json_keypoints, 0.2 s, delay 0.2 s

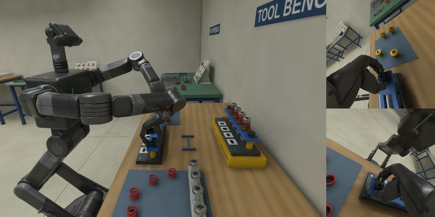R 469 -166 943, 0 0 -100, -99 13 0, 30, tips 15 24 125, 24 69 125, 6 69 125, -10 40 66, -22 39 59. L 468 158 944, 0 0 -100, 24 -97 0, 29, tips 15 -24 125, 23 -69 125, 6 -68 125, -10 -40 66, -22 -39 60. Base. Camera 591 -853 1359, -9 93 -35, 100 8 -4
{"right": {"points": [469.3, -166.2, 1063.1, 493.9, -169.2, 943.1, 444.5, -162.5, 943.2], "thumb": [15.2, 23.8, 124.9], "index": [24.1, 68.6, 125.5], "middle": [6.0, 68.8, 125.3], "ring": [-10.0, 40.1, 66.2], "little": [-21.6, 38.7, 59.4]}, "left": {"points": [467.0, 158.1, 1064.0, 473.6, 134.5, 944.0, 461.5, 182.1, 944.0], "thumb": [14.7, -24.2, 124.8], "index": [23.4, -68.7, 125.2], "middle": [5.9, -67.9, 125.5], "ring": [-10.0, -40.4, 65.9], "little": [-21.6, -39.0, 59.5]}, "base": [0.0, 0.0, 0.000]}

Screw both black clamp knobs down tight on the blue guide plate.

{"right": {"points": [469.9, -167.0, 1063.3, 484.1, -168.6, 943.3, 455.4, -164.8, 943.4], "thumb": [17.1, 47.3, 117.6], "index": [22.5, 58.9, 122.8], "middle": [6.0, 59.5, 121.8], "ring": [-10.0, 40.0, 63.2], "little": [-20.2, 38.9, 55.7]}, "left": {"points": [467.0, 157.2, 1063.4, 471.0, 143.3, 943.4, 463.6, 171.8, 943.4], "thumb": [16.9, -47.3, 117.2], "index": [22.5, -59.2, 122.3], "middle": [5.9, -58.6, 121.2], "ring": [-10.0, -40.4, 63.4], "little": [-20.6, -39.0, 57.5]}, "base": [0.1, -0.1, 0.000]}
